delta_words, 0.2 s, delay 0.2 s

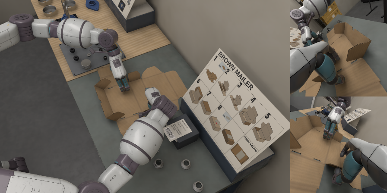R 24 1166 790, -3 98 18, -20 -18 96, 30, tips 24 24 133, 24 93 135, 9 55 93. L -133 1178 941, 11 99 4, -39 1 92, 61, tips 20 -17 153, 29 -100 154, 6 -97 154. Base. Camera 1201, 0 81 59, 100 0 0

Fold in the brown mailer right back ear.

R left 18 up 2 away 50 tipaway 0 close 1t500501500i499500500m500500500 L down 23 away 3 tipaway 0 close 15t501494500i501503500m500501500 B500500500
